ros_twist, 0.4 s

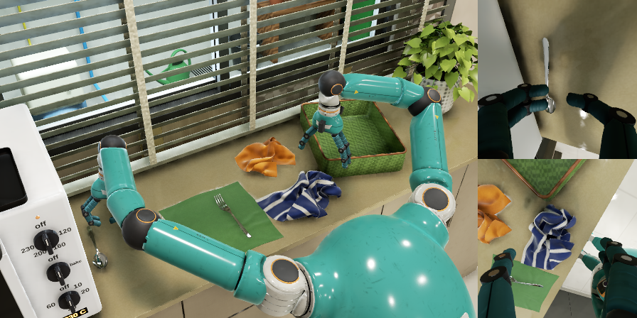R 421 -154 171, -1 0 -100, -91 -42 1, 126, tips 0 -75 146, 12 74 147, -12 74 147. L 590 483 64, -12 31 -94, -14 -94 -29, 24, tips 0 21 129, 12 -20 131, -12 -20 130. Base. Camera -439 632 1055, 68 -39 -62, -51 -86 -1

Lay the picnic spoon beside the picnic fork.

right_twist: {linear: {x: 0.000, y: 0.000, z: 0.000}, angular: {x: 0.00, y: 0.00, z: 0.00}}
right_gripper: {position: 0.126}
right_thumb: {thumb_x: 0.000, thumb_y: 0.000, thumb_z: 0.000}
right_index: {index_x: 0.000, index_y: 0.000, index_z: 0.000}
right_middle: {middle_x: 0.000, middle_y: 0.000, middle_z: 0.000}
left_twist: {linear: {x: -0.001, y: 0.029, z: -0.007}, angular: {x: 0.00, y: 0.00, z: 0.00}}
left_gripper: {position: 0.024}
left_thumb: {thumb_x: 0.000, thumb_y: 0.000, thumb_z: 0.000}
left_index: {index_x: 0.000, index_y: 0.000, index_z: 0.000}
left_middle: {middle_x: 0.000, middle_y: 0.000, middle_z: 0.000}
cmd_vel: {linear: {x: 0.000, y: 0.000}, angular: {z: 0.000}}
